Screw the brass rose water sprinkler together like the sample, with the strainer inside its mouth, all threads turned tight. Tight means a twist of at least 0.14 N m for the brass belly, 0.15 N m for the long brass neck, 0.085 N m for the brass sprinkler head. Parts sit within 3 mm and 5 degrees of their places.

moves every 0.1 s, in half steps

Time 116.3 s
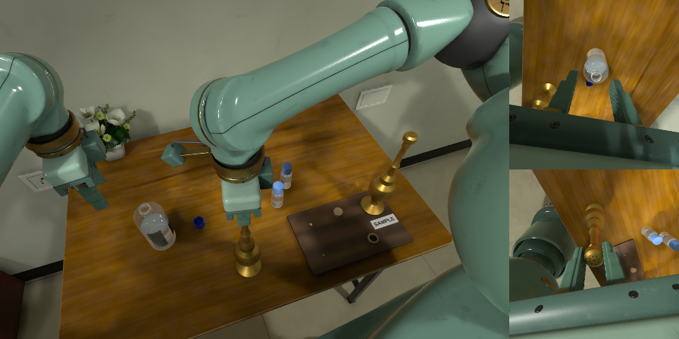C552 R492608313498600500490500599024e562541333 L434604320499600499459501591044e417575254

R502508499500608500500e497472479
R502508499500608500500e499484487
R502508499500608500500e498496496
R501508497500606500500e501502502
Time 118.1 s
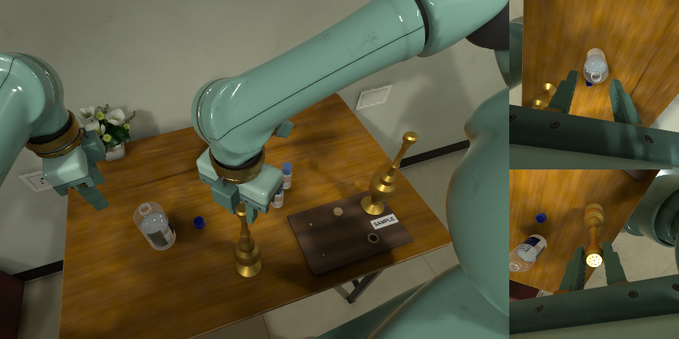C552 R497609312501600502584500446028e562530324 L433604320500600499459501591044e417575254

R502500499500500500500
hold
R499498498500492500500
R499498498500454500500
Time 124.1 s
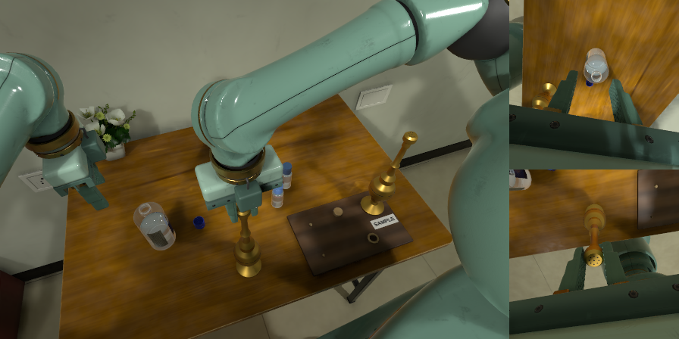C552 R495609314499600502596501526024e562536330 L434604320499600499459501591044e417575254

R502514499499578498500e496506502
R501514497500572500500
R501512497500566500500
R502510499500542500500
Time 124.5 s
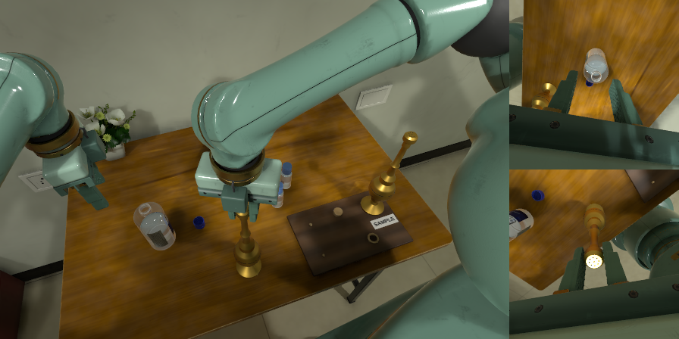C552 R496610313500600502598501478024e562534328 L434604320499600499459501591044e417575254

hold
R500508500
hold
hold
R502504499
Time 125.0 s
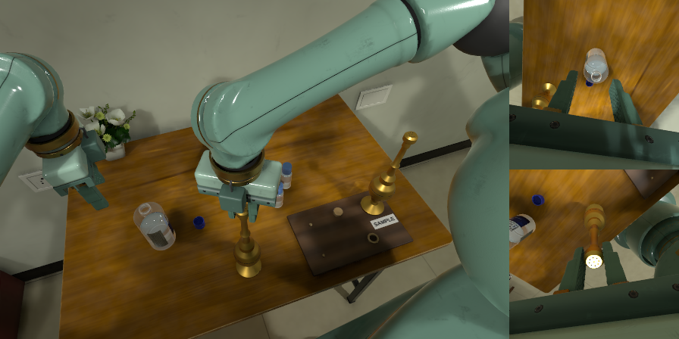C552 R496610313500600502597501476024e562534328 L434604320499600499459501591044e417575254

R502500499499502498521
hold
R500500500500500500500
hold
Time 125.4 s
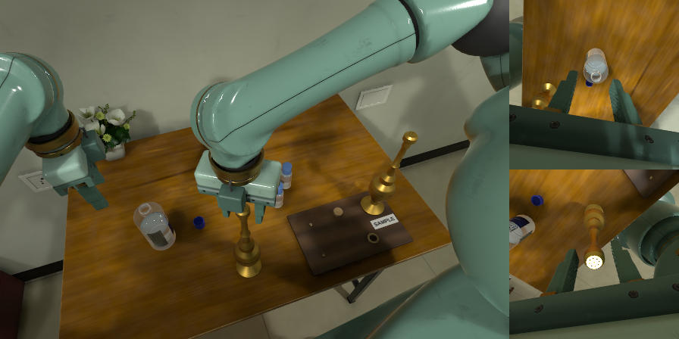C552 R497610313501600502597500475045e562534328 L433604320500600499459501591044e417575254

R502494499
R502476499
R503456501
R508450507500498500500
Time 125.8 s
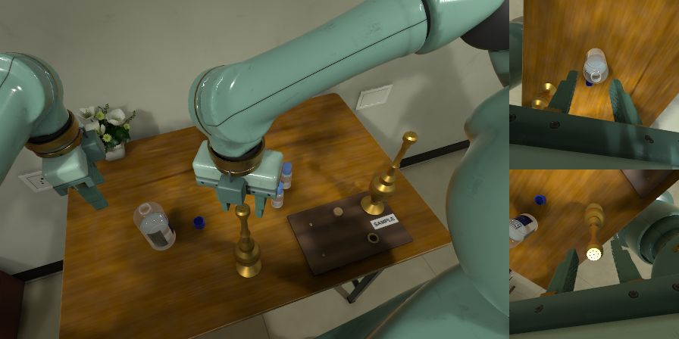C552 R497605313500600502597500475045e563531327 L433604320500600499459501591044e417575254

R520456519500496500500
R541472545500492500500
R561488567500488500500
R573500577499486498500
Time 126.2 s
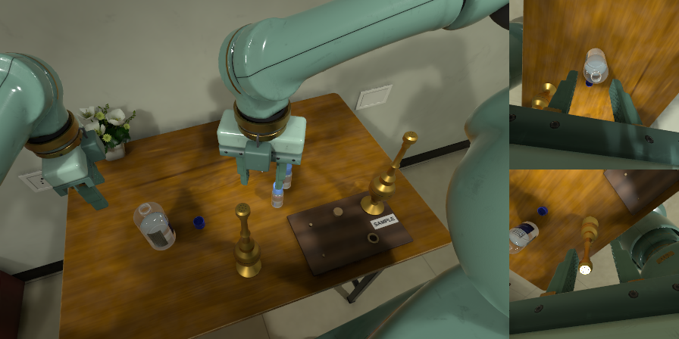C552 R506599324500600502598501482045e573529332 L433604320500600499459501591044e417575254

R576506580499486498500
R577512581500486500500
R580518582500486500500
R580518582501484497500
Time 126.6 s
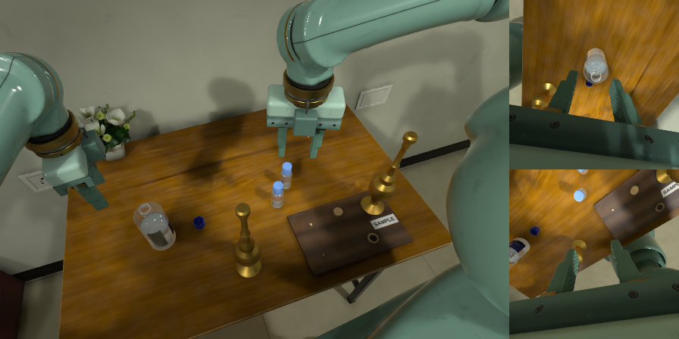C552 R520601339499600502600501491045e590534342 L433604320500600499459501591044e417575254

R580516582501484497500
R581516580500486500500
R580518578500486500500
R575516573502486499500
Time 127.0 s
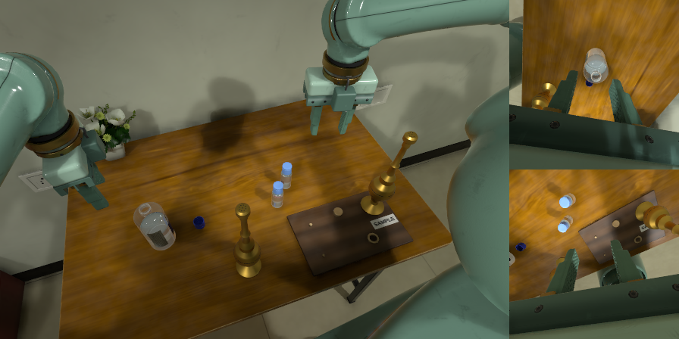C552 R539605359499600501600501504045e607541347 L434604320500600499459501591044e417575254

R565510565501488497500
R549506550501492497500
R534502535500494500500
R519500518
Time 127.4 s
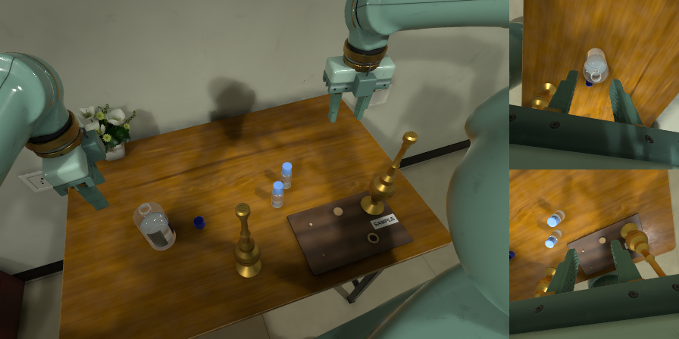C552 R548607369499600501599501510045e616546349 L434604320500600499459501591044e417575254

hold
hold
hold
hold
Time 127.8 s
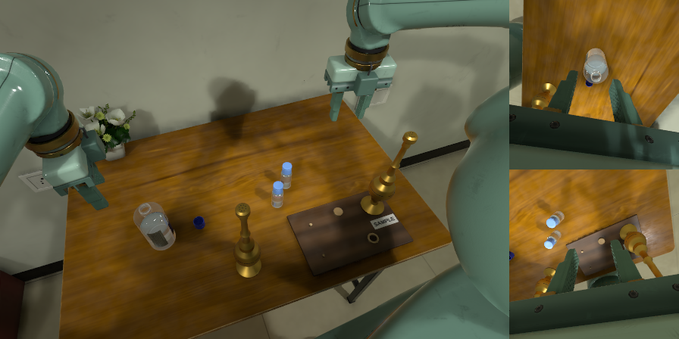C552 R548607369499600502599501510045e617546349 L433604320500600499459501591044e417575254

hold
hold
hold
hold
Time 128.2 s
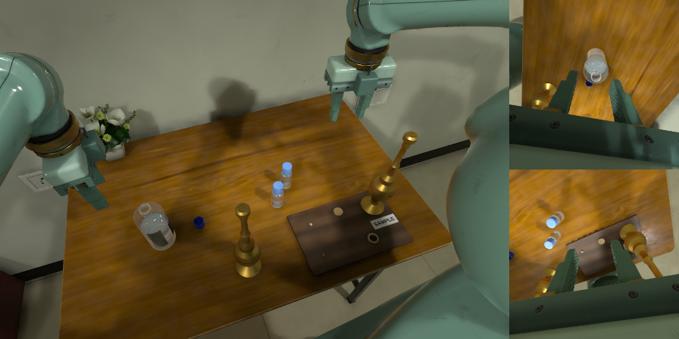C552 R548607369499600502600501510045e617546349 L433604320500600499459501591044e417575254

hold
hold
hold
hold
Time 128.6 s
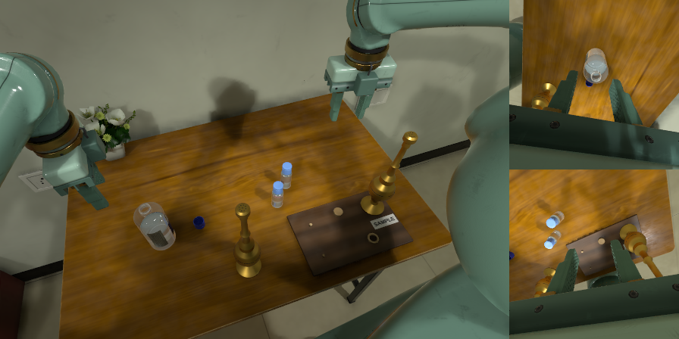C552 R548607369499600502600501510045e617546349 L434604320500600499459501591044e417575254

done
